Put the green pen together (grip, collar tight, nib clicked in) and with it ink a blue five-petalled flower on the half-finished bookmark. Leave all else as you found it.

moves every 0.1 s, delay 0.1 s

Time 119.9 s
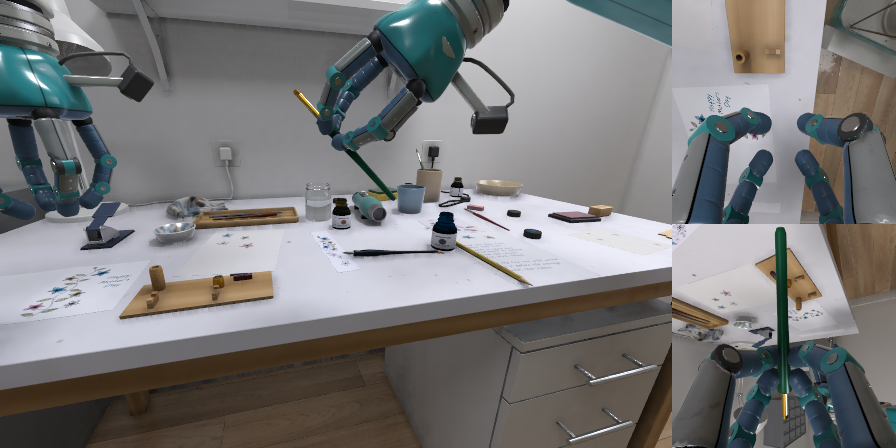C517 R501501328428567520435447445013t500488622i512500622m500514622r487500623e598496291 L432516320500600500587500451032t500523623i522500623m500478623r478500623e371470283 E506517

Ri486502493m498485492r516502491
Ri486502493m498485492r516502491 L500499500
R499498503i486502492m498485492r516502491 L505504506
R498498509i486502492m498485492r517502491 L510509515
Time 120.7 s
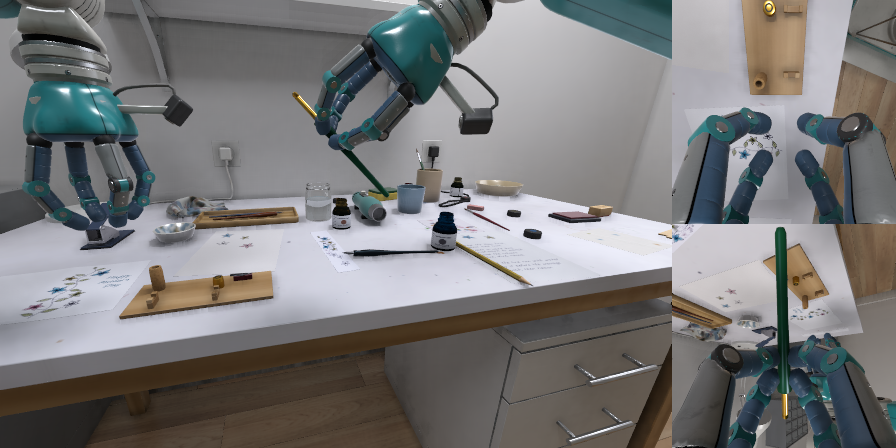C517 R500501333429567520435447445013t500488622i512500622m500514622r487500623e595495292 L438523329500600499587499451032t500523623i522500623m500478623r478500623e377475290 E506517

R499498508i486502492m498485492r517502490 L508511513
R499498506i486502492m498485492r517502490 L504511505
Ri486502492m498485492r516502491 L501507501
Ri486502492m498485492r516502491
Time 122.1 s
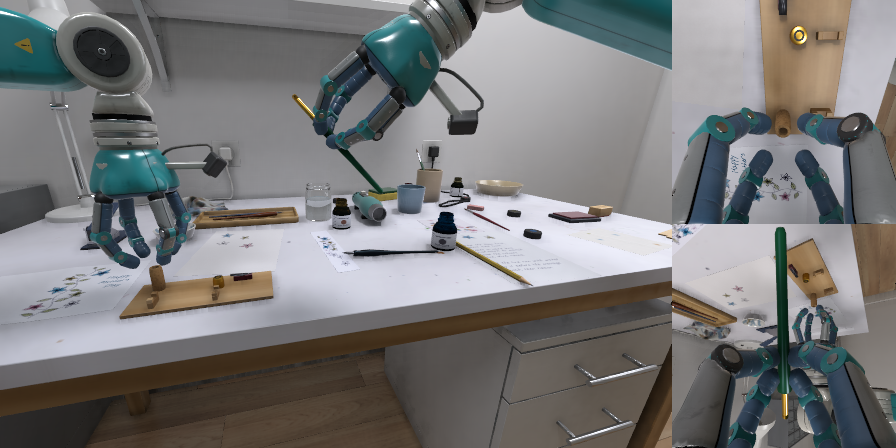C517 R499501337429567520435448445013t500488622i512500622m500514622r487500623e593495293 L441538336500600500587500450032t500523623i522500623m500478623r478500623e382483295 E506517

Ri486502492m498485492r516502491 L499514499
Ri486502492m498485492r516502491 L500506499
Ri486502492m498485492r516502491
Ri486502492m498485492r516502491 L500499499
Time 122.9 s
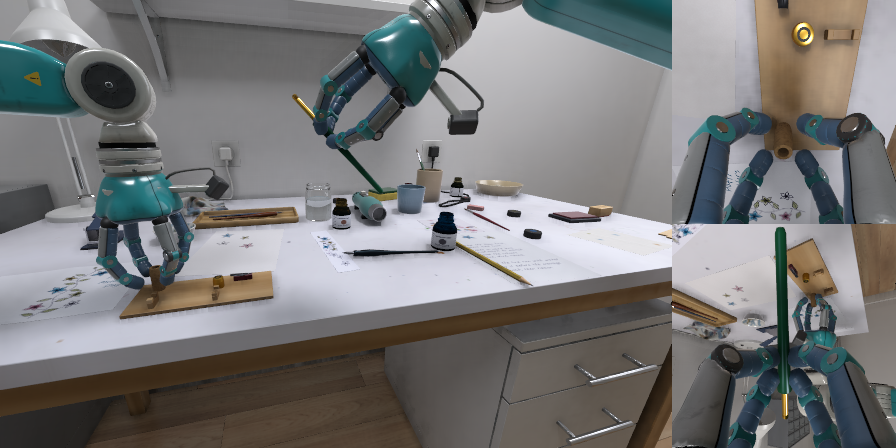C517 R499501337429567520435448445013t500488622i512500622m500514622r487500623e593495293 L441543336500600500587500450030t500522623i521500623m500479623r479500623e382486294 E506517

Ri486502492m498485492r516502491 Lt500497499i494500498m500506498r506500498
Ri486502492m498485492r516502491 Lt500498500i497500499m500503499r503500499
Ri486502492m498485492r516502491 Lt500498499i496500498m500504498r504500498
Ri486502492m498485492r516502491 Lt500493497i491500496m500509496r509500496
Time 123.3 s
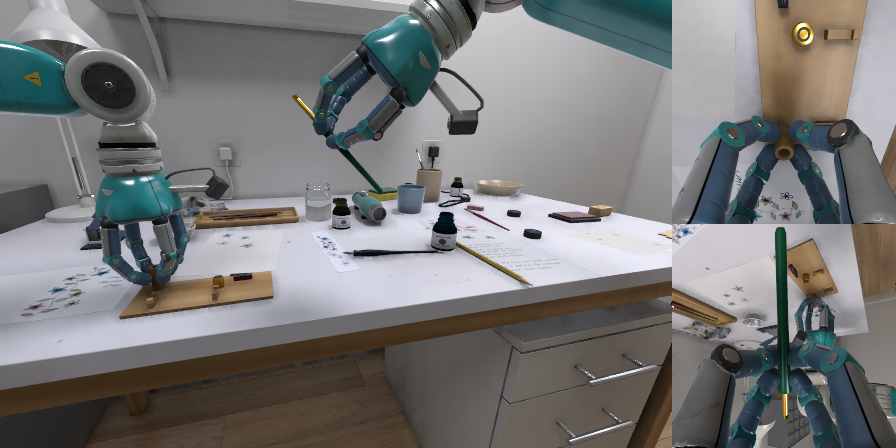C517 R499501337429567520435448445013t500488622i512500622m500514622r487500623e593495293 L441543336500600500587500450014t500514623i514500623m500487623r486500623e382486294 E506517

Ri486502492m498485492r516502491 Lt500490495i486500493m500514493r514500493
Ri486502492m498485492r516502491 Li485500493m500514493r514500493
Ri486502492m498485492r516502491 Li486500493
Ri486502492m498485492r516502491
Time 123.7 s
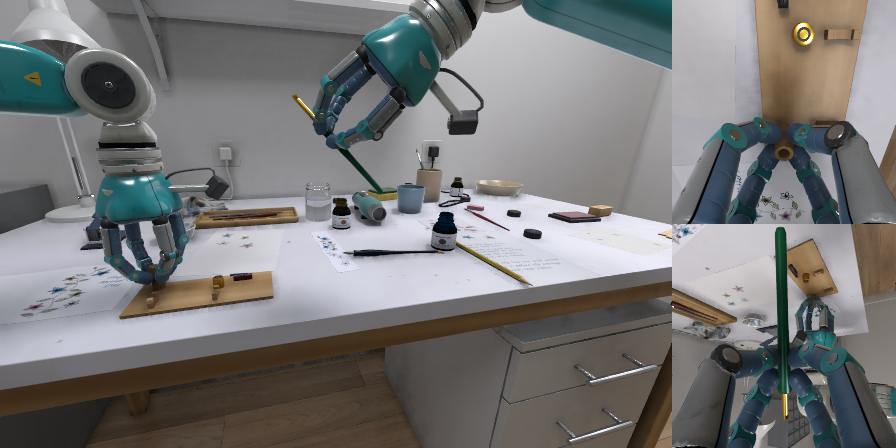C517 R499501337429567520435448445013t500488622i512500622m500514622r487500623e593495293 L441543336500600500587500450010t500512622i512500622m500489622r489500622e382486294 E506517

Ri486502492m498485492r516502491
Ri486502492m498485492r516502491
Ri486502492m498485492r516502491 L500497499
Ri486502492m498485492r516502491 L500487499
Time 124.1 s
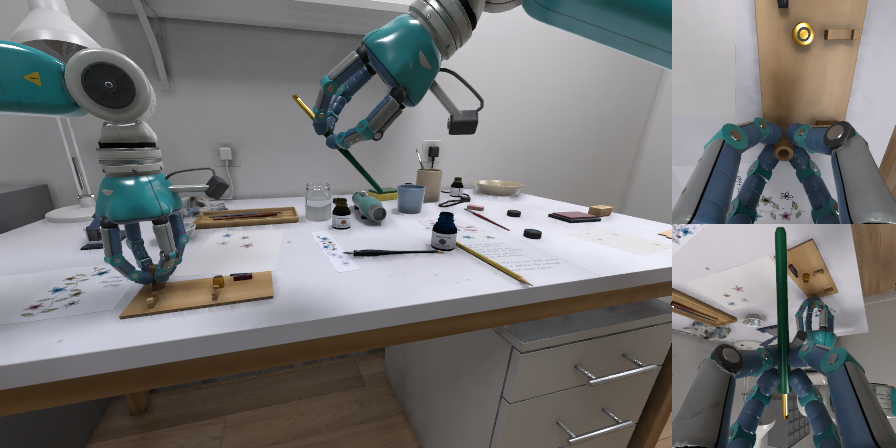C517 R499501337429567520435448445013t500488622i512500622m500514622r487500623e593495293 L441543336500600500587500450010t500512622i511500622m500489622r489500622e382486294 E506517

Ri486502492m498485492r516502491 L501473500
Ri486502492m498485492r516502491 L505457501499497497500
Ri486502492m498485492r516502491 L511447502497493493500
Ri486502492m498485492r516502491 L520444504495487488500
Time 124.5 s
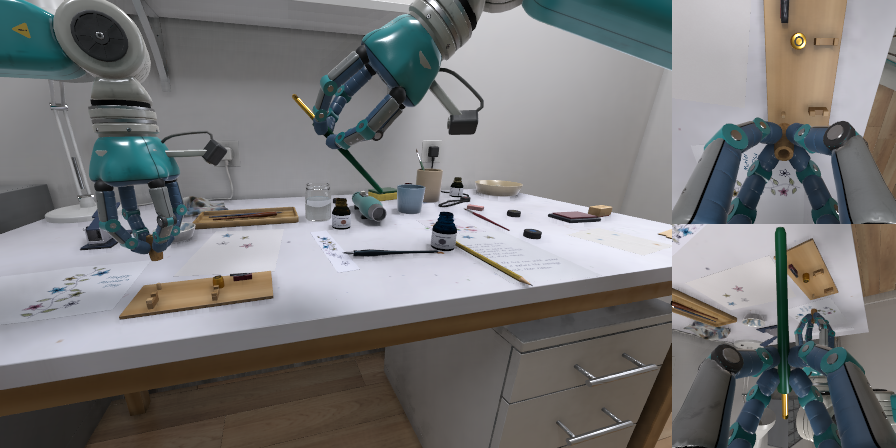C517 R499501337429567520435448445013t500488622i512500622m500514622r487500623e593495293 L442530336503600499588497453010t500512622i511500622m500489622r489500622e382481295 E506517

Ri486502492m498485492r516502491 L529446505493483484500
Ri486502492m498485492r516502491 L534447506490480480500
Ri486502492m498485492r516502491 L535448506488479479500
Ri486502492m498485492r516502491 L535448506487480479500e514490509
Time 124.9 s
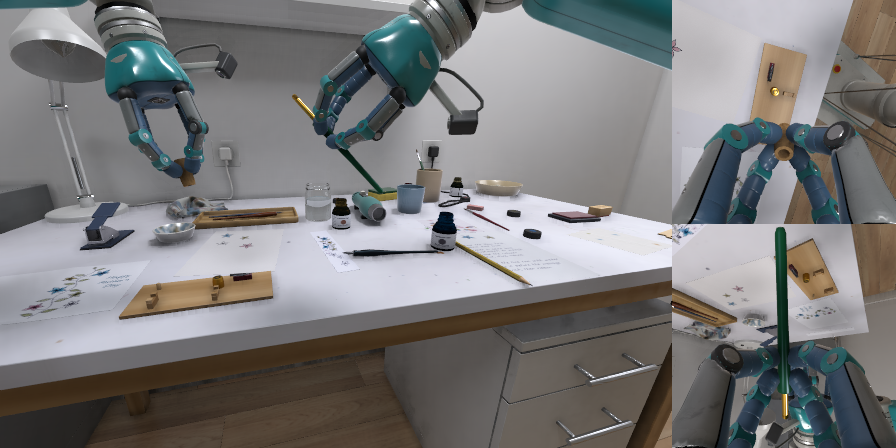C517 R499501337429567520435448445013t500488622i512500622m500514622r487500623e593495293 L456507339530595492593469480009t500512622i511500622m500489622r489500622e386475298 E506517

Ri486502492m498485492r516502491 L534449506486481481500e515490509
Ri486502492m498485492r516502491 L531453506486484484500e515491508
R499498499500499500500i486502492m497485492r516502491 L528459505488488487500
Ri486502492m497485492r516502491 L525470503491491490500
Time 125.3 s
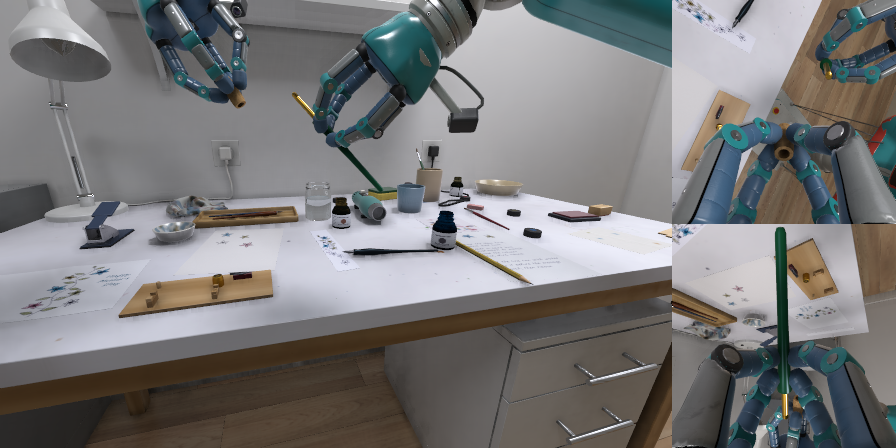C517 R499501337429567520435448445013t500488622i512500622m500514622r487500623e593494293 L470486342557581485582445512009t500512622i511500622m500489622r489500622e392471302 E506517

Ri486502492m497485492r516502491 L524480501494494493500
R500499499i486502492m497485492r516502491 L519495498497497496500
Ri486502492m497485492r516502491 L514505497
Ri486502492m497485492r516502491 L506506497
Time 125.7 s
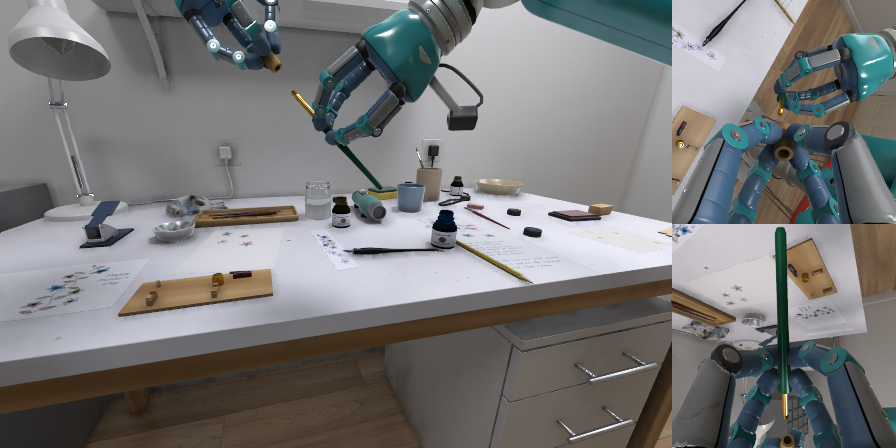C517 R499500337428567520436447444013t500488622i512500622m500514622r487500623e593494293 L480480342565574484576439522009t500512622i511500622m500489622r489500622e398469305 E506517

Ri486502492m497485492r516502491
Ri486502492m497485492r516502491 L500499499
Ri486502492m497485492r516502491
Ri486502492m497485492r516502491
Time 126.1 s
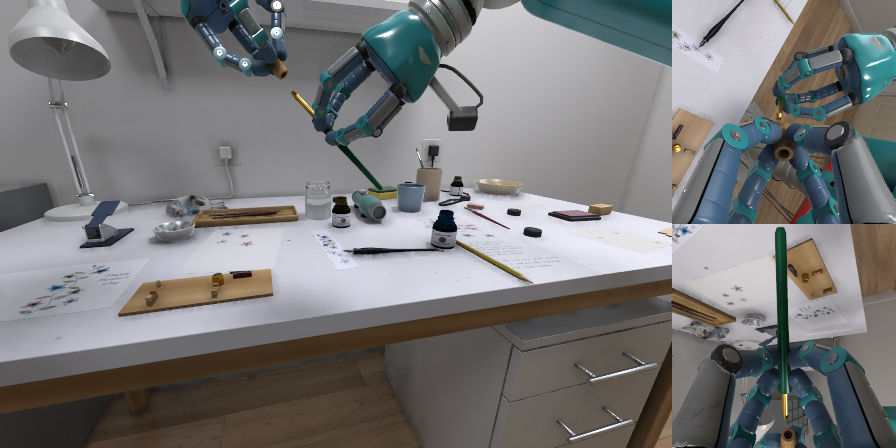C517 R499500337428567520436447444013t500488622i512500622m500514622r487500623e593494293 L481481342565574484576439522009t500512622i511500622m500489622r489500622e399470305 E506517

Ri486502492m497485492r516502491
Ri486502492m497485492r516502491 L500499499
Ri486502492m497485492r516502491 L500502499500499498500
Ri486502492m497485492r516502491 L501506500501498497500
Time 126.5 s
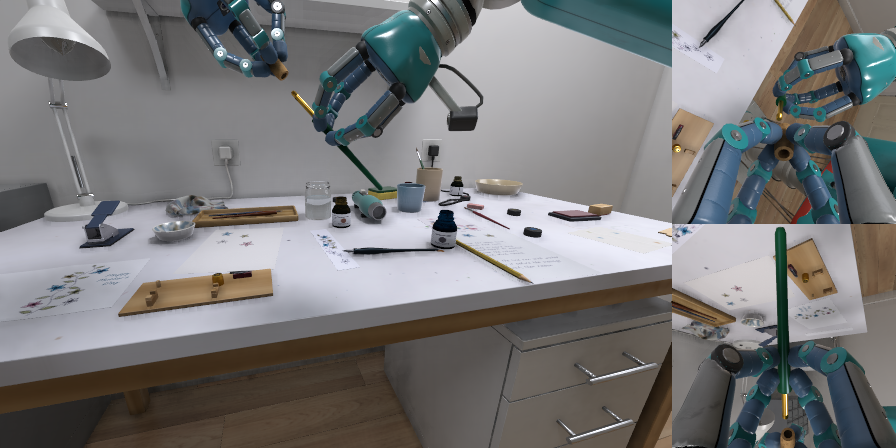C517 R499500337428567520436447444013t500488622i512500622m500514622r487500623e593494293 L481481342565574484576438522009t500512622i511500622m500489622r489500622e399470305 E506517

Ri486502492m497485492r516502491 L502507499501498497500
Ri486502492m497485492r516502491 L504506498
Ri486502492m497485492r516502491
Ri486502492m497485492r516502491 L501500499
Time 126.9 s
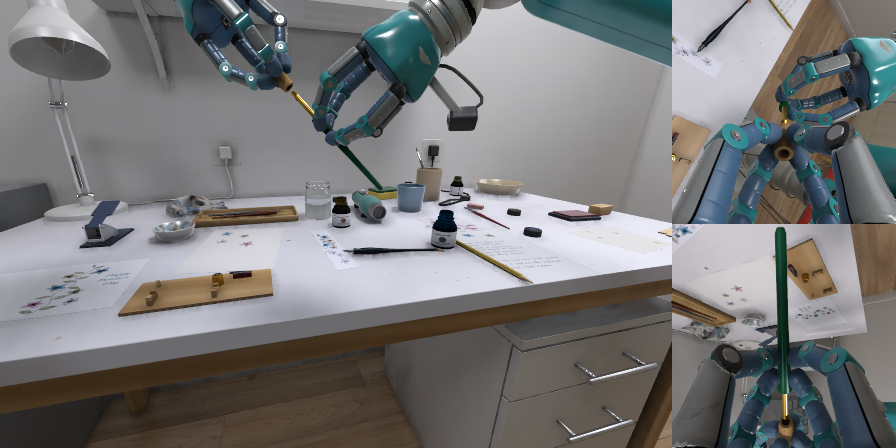C517 R499500337428567520436447444013t500488622i512500622m500514622r487500623e593494293 L482484342568572486573436523009t500512622i511500622m500489622r489500622e397473304 E506517

Ri486502492m497485492r516502491 Lt500493497i486500492m500513493
Ri486502492m497485492r516502491
Ri486502492m497485492r516502491
Ri486502492m497485492r516502491 L501500499
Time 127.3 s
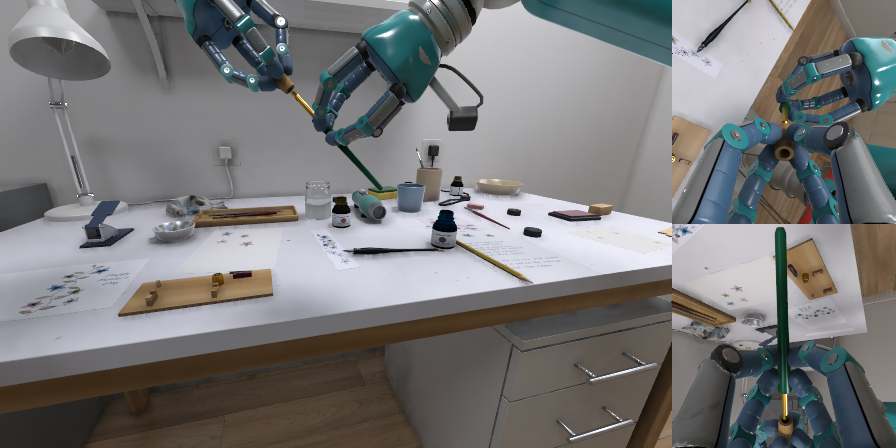C517 R499500337428567520436447444013t500488622i512500622m500514622r487500623e593494293 L482485342568572486573436523010t500512622i511500622m500489622r489500622e397473304 E506517

Ri486502492m497485492r516502491 L503502498
Ri486502492m497485492r516502491 L504503498
Ri486502492m497485492r516502491 L504502498
Ri487502492m497485492r516502491 L503502498
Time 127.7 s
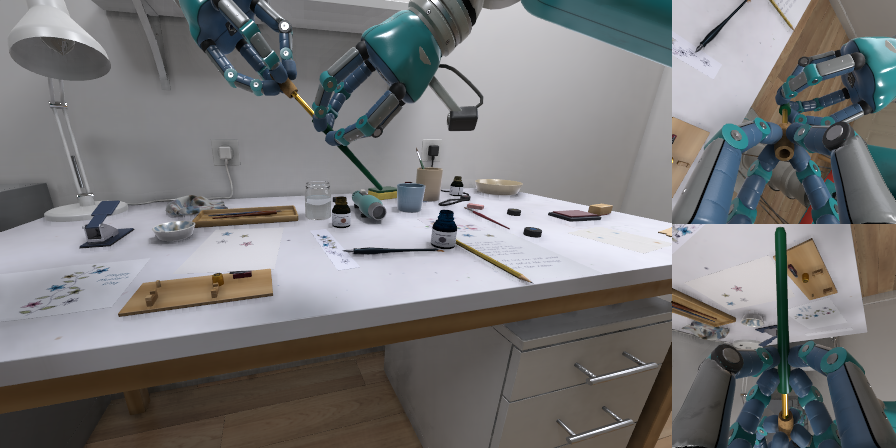C517 R499500337428567520436447444013t500488622i512500622m500514622r487500623e593494293 L483486342568572486573436523010t500512622i511500622m500489622r489500622e397474305 E506517

Ri487502492m497485492r516502491 L503503498
Ri486502493m497485492r516502491 L504503498
Ri486502493m497484492r516502491 L504503498
Ri486502493m497484492r516502491 L503503498
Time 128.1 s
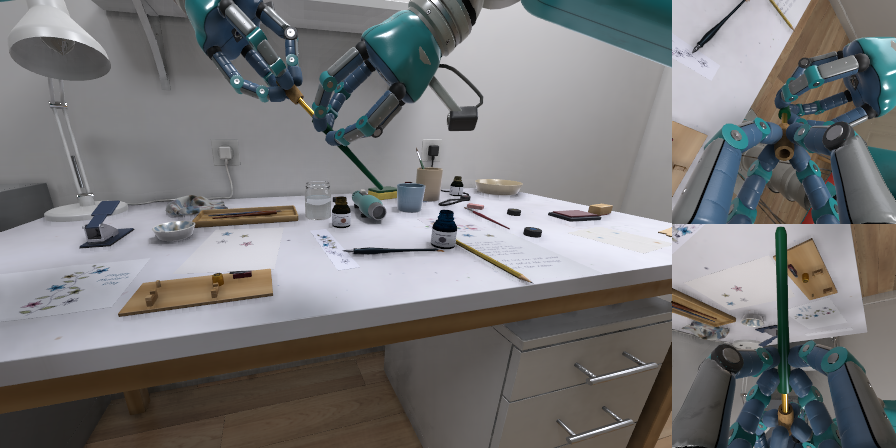C517 R499500337428567520436447444013t500488622i512500622m500514622r487500623e593494293 L485488341568572486573436523010t500512622i511500622m500489622r489500622e398474305 E506517

Ri486502492m497484491r516502491 L503503498
Ri486502492m497485492r516502491 L504502498
Ri486502492m497485492r516502491 L504502498
Ri486502493m497485492r516502491 L504503498
